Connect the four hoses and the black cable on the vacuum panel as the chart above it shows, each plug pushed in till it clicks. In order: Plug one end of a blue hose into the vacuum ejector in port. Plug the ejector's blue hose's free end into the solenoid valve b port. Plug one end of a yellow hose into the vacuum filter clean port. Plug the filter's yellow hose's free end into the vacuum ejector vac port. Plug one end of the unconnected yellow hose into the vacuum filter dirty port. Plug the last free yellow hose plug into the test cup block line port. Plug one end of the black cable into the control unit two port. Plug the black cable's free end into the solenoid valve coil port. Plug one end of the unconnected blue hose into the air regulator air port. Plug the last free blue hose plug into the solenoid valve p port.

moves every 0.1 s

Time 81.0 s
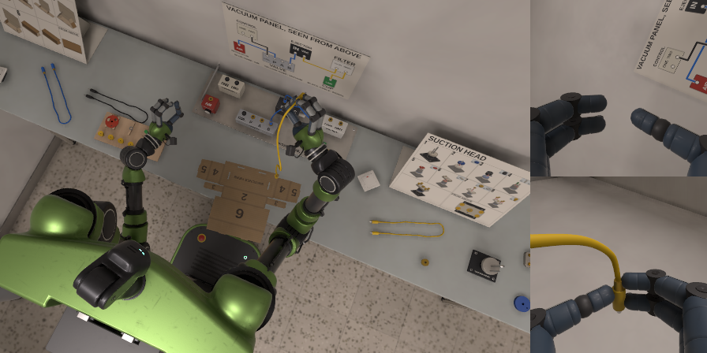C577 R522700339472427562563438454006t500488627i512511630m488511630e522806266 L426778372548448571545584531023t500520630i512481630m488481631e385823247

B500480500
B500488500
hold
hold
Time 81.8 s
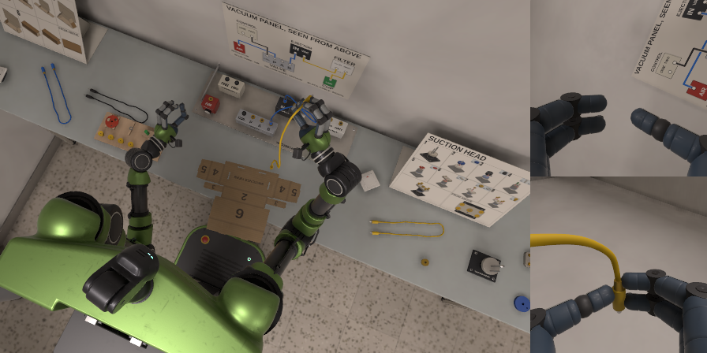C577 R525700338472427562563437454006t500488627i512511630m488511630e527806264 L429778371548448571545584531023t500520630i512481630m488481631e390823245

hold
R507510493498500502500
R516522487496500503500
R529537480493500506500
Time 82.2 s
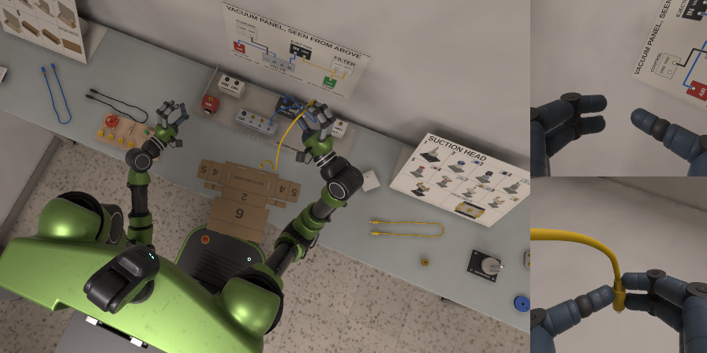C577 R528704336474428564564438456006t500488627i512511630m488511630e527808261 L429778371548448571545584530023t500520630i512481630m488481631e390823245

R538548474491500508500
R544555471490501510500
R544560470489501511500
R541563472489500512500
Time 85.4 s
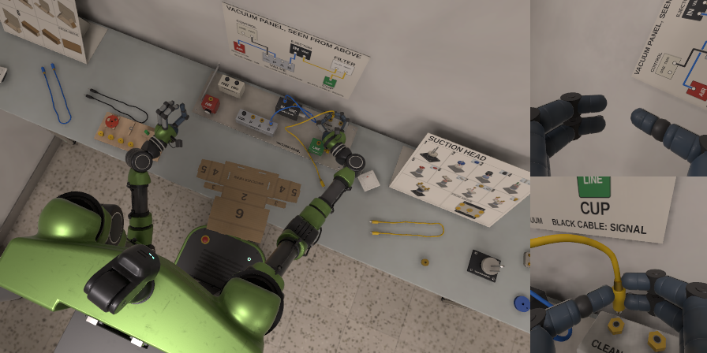C577 R568832385504510599599488497006t500488627i512511630m488511630e529805264 L430778371548448571545584531023t500520630i512481630m488481631e390823245

hold
R500498500
hold
hold
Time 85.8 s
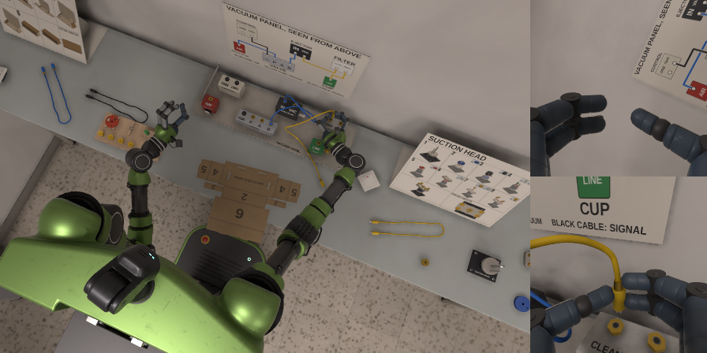C577 R568831385504510599599488497006t500488627i512511630m488511630e529805264 L430778371548448571545584531023t500520630i512481630m488481631e390823245

hold
hold
R498503498498501503500
R497507498496501505500
R497509498496501505500
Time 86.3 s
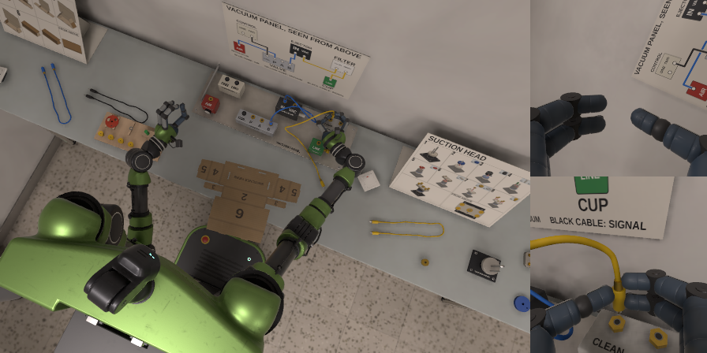C577 R568833385504513599600491497006t500488627i512511630m488511630e529805264 L430778371548448571545584531023t500520630i512481630m488481631e390823245

R498509498
R498506499
R499503499
hold
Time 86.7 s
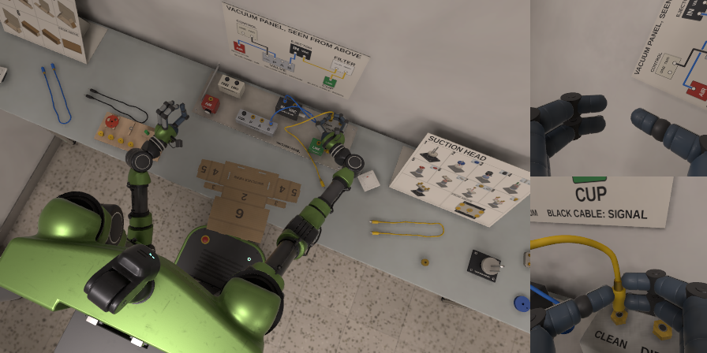C577 R568835385504514599600493497006t500488627i512511630m488511630e529805264 L430778371548448571545584531023t500520630i512481630m488481631e390823245

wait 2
R499500499
R499501499
R499502500
R499503500
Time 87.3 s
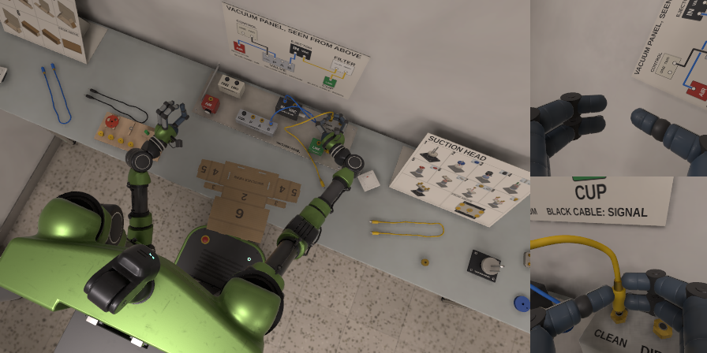C577 R568836385504514599600493497006t500488627i512511630m488511630e529805264 L430778371548448571545584531023t500520630i512481630m488481631e390823245

R499504500
R499504499
hold
hold
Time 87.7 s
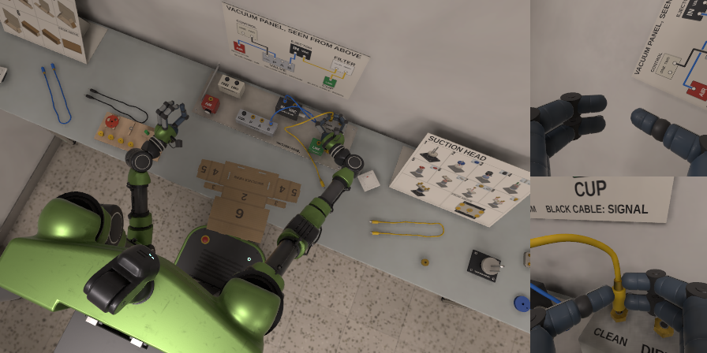C577 R568837385504514599600493497006t500488627i512511630m488511630e530804265 L430778371548448571545584531023t500520630i512481630m488481631e390823245

hold
R499504499t500510495i500492496m500491495
R499507499t500515490i500487493m500486492
R498510498t500516488i500486492m500485491
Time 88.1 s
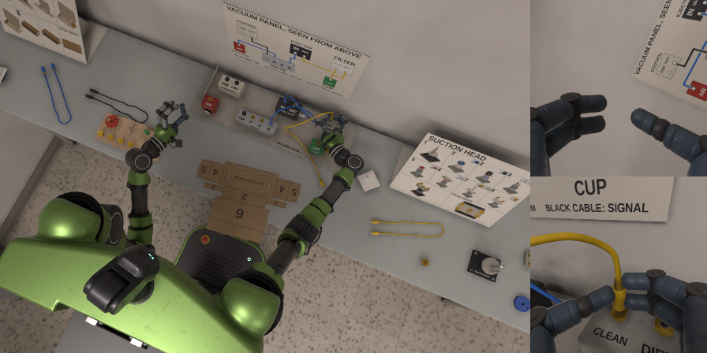C577 R568837385504514599600493497005t500489627i512511630m488511630e530804265 L429778371548448571545584531023t500520630i512481630m488481631e390823245

R498512498t500516488
R498514497t500516489
R498515497
R499515497
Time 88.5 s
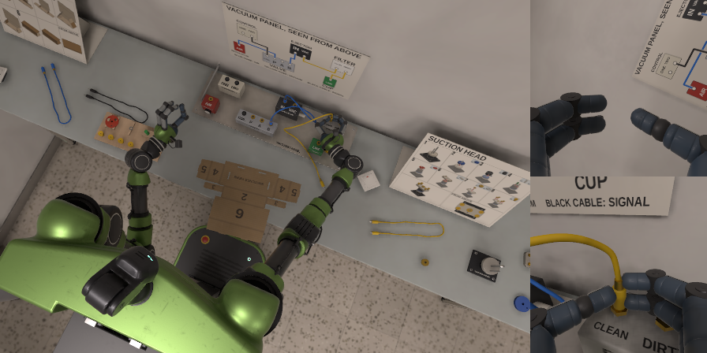C577 R567839385504514599600493497004t500490626i512511630m488511630e530803266 L429778370548448571545584531023t500520630i512481630m488481631e390823245

R499512498
hold
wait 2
R499507498
R499505499
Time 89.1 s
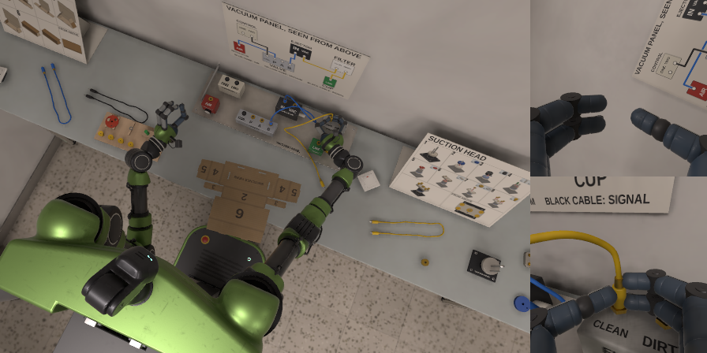C577 R567839385504514599600493497004t500490626i512511630m488511630e531803266 L429778370548448571546584531023t500520630i512481630m488481631e390823245

R499503499
R499501499
Rt500509494i500491494m500490494
Rt500499500i500500498m500500498
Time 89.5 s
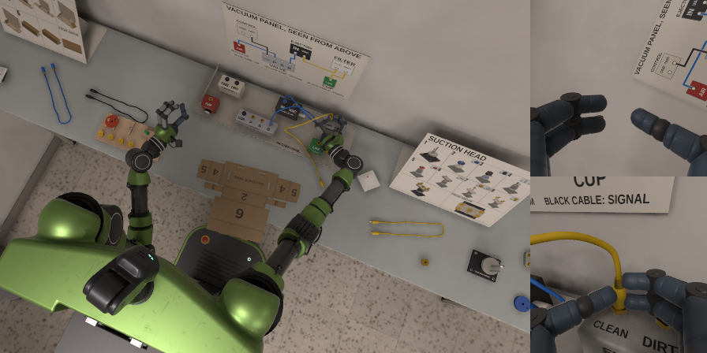C577 R567839385504514599600493497004t500490626i512511630m488511630e530804266 L430778371548448571545584531023t500520630i512481630m488481631e390823245

R499501499t500491503i500507500m500507500
Rt500490504i500508501m500508501
Rt500490504i500508501m500508501
Rt500496502i500503501m500506501
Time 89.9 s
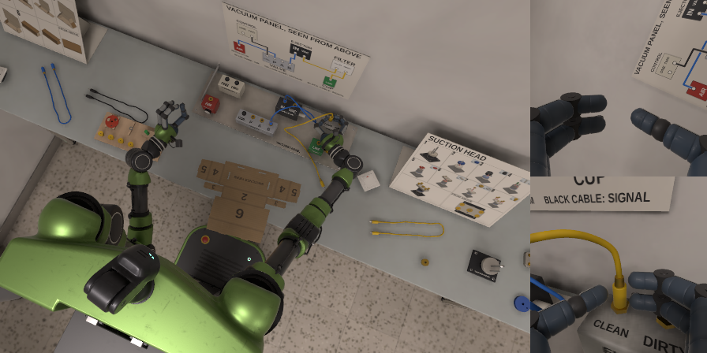C577 R567839385504514599600493497021t500480629i512518630m488518630e530804265 L430778371548448571545584531023t500520630i512481630m488481631e390823245

Rm500504501
R499499497t500501499
R499496491
R499491484
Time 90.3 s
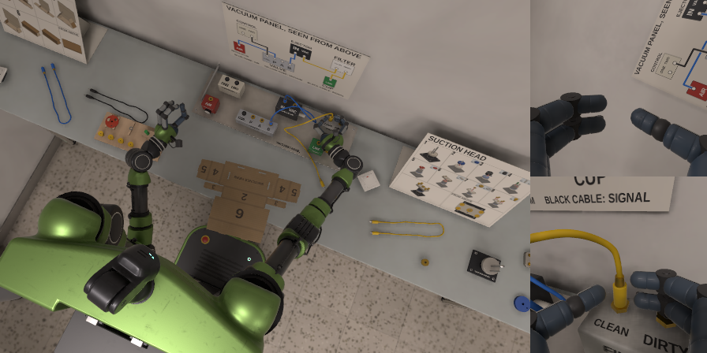C577 R567839384504514599600493497024t500479629i512519631m488522631e530805265 L430778371548448571545584531023t500520630i512481630m488481631e390823245

R499484474m500499500
R498477466m500498500
R498473455
R497472447m500498500
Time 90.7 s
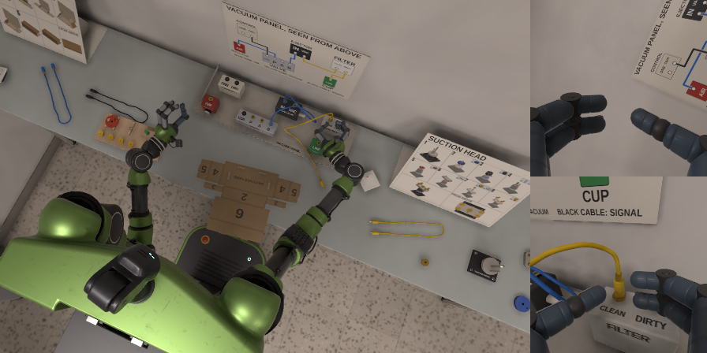C577 R567834375504515599600493497023t500480629i512519631m488520631e525811256 L430778371548448571545584531023t500520630i512481630m488481631e390823245

R497475445
R497481449
R497488464
R498494480
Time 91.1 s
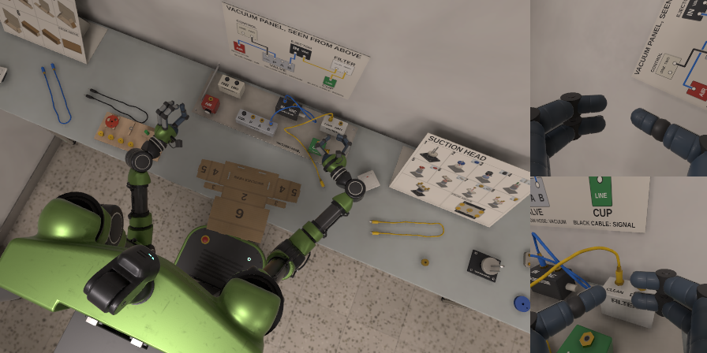C577 R566827359504515599600493496022t500480629i512519631m488519631e518818244 L430778371548448571545584531023t500520630i512481630m488481631e390823245

hold
hold
hold
hold
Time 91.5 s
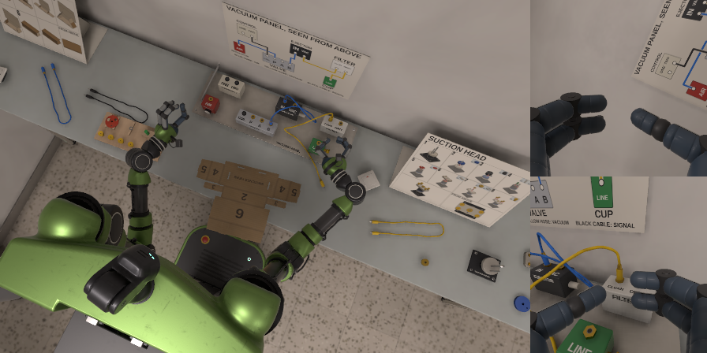C577 R566827357504514599600493497022t500480629i512519631m488519631e518818243 L430778371548448571545584530023t500520630i512481630m488481631e390823245

R496492494503502494500 L499506499493500496500
R492484488506504487500 L498514499485499492500
R487474481509506478500 L498524500476499487500
R483467475512508471500 L497531500469498484500
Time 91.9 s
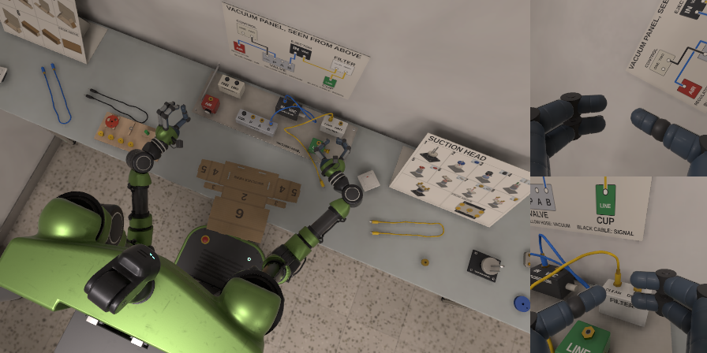C577 R565823355509509599598483493022t500480629i512519631m488519631e514820240 L430782371544454577551584520023t500520630i512481630m488481631e390822243

R481462471513509467500 L497535500465497481500
R480459469513510466500 L498536500463495481500
R479458468513511465500 L499537500462494481500
R479457468513511465500 L499537500462493481500
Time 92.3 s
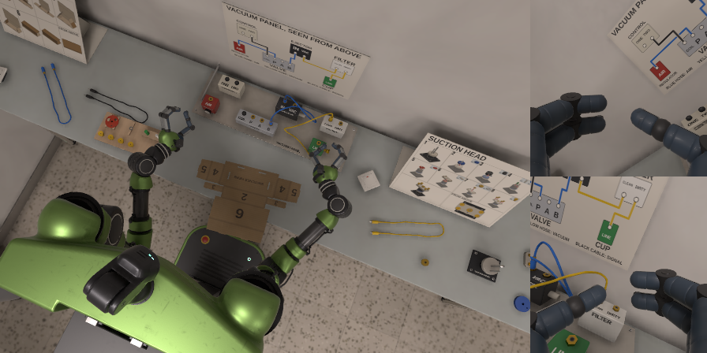C577 R559811346519491598585451479022t500480629i512519631m488519631e502824229 L429794372534480592567574492023t500520630i512481630m488481631e389822241

R478457467512511465500 L499537500462492481500
R478456467511512465500 L499537500462491481500
R478455466511512465500 L500536500462489481500
R478455466510512464500 L500536500462488482500
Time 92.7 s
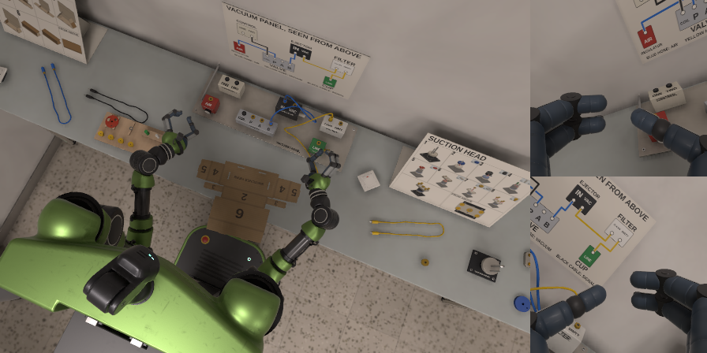C577 R553797335524471593557427462022t500480629i512519631m488519631e491824219 L428806372524513596582550473023t500520630i512481630m488481631e388822244

R478454465510513464500 L501536499462487483500
R479455466509513465500 L501535499462487484500
R482462471508511471500 L501534498462486484500
R486471478506508478500 L501533498463486485500
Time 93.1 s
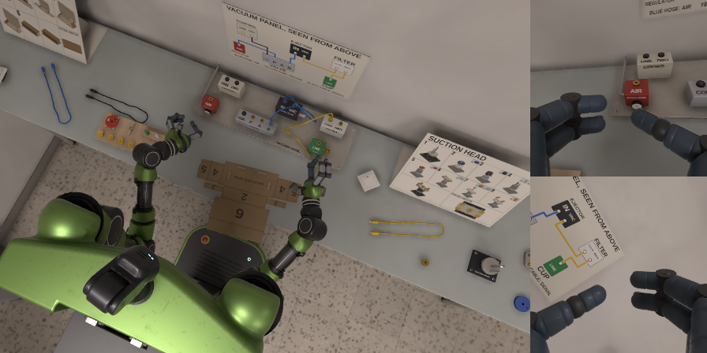C577 R546782325521454586521416450022t500480629i512519631m488519631e482823209 L429819372516548586593522470023t500520630i512481630m488481631e389824252

R491483486504505487500 L501528498469487488500
L501521498476490491500
L501512498485494495500
R499498498500500499500
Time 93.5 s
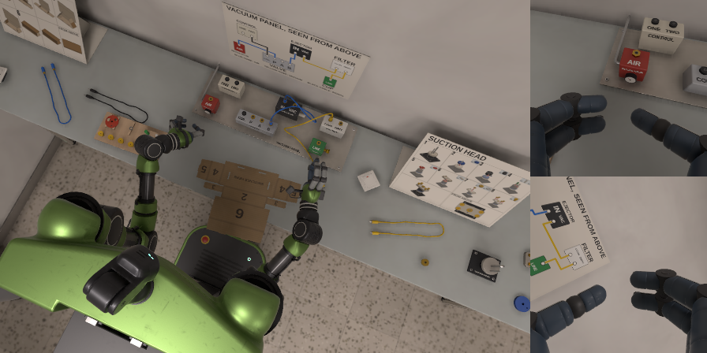C577 R544778322519449584509416446022t500480629i512519631m488519631e480823207 L429827371514569571597503478023t500520630i512481630m488481631e390824259

hold
hold
hold
hold
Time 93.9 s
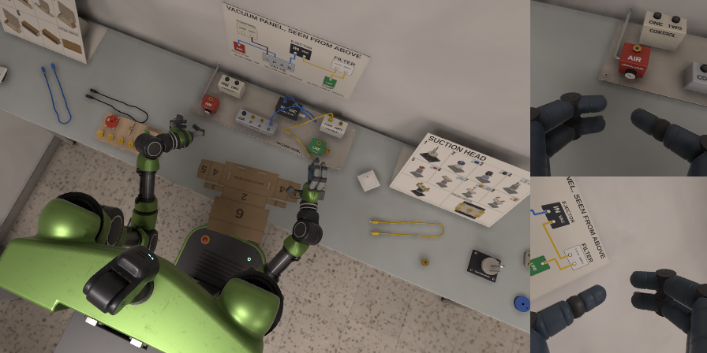C577 R544778322519449584509416447022t500480629i512519631m488519631e480823207 L429827371513571569598502479023t500520630i512481630m488481631e391824260

B500498500
B500493500
B500486500
R502500498 B501478500
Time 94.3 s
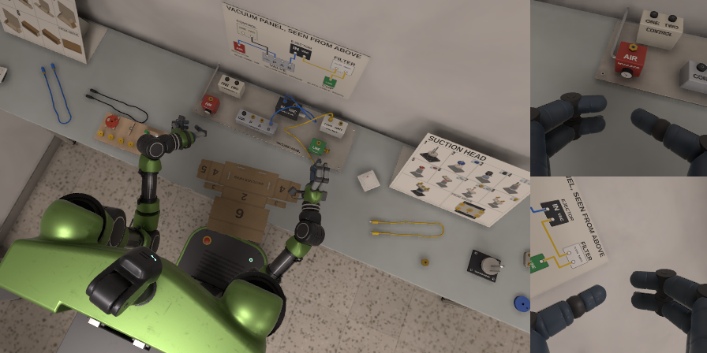C577 R547778321519449584509416447022t500480629i512519631m488519631e483823206 L432828370514571569598502479023t500520630i512481630m488481631e393824259

B501469500
B501462500
B500456499
B500450499
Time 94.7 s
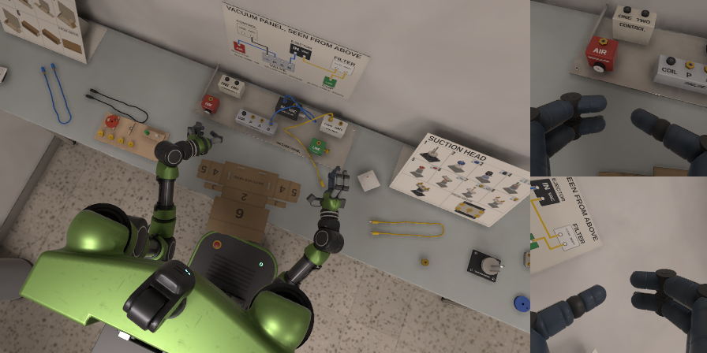C577 R563778314519449584509416447022t500480629i512519631m488519631e497823200 L449827363514571569598502478023t500520630i512481630m488481631e407824253

B501444499
B501439500
B501435500
B501432499
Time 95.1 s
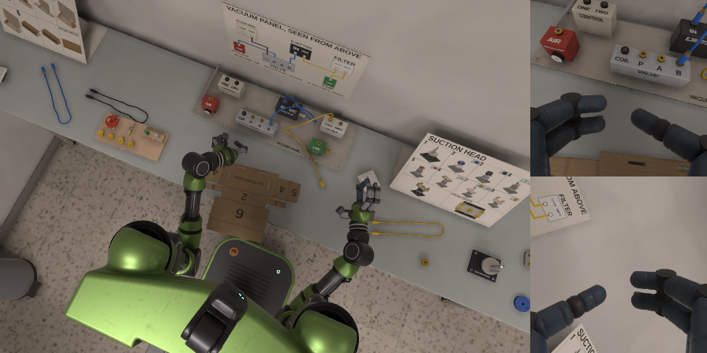C577 R588778304519449584509416447022t500480629i512519631m488519631e520823190 L473828353514571569598502478023t500520630i512481630m488481631e431824243

B501430499
B501428499
B501428500
B501428499
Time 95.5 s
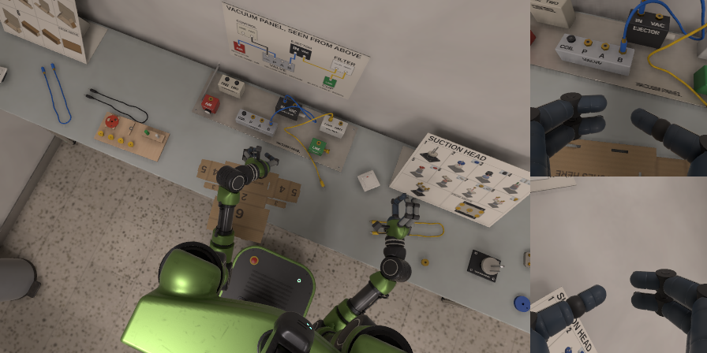C577 R616778291519449584509416447022t500480629i512519631m488519631e548823178 L502827341514571569598502478023t500520630i512481630m488481631e459824232

B501429499
B501431499
B501434500
B501437500
